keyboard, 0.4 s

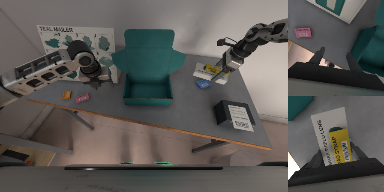R 373 394 408, -19 98 8, 40 0 92, 83. L -196 402 324, -2 98 17, 99 -1 14, 69. Base. Head 0 56. Camera 521, 0 83 56, 100 0 0

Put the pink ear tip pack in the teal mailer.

R> x4 L> a64 f21 w1 k2 q7 z10
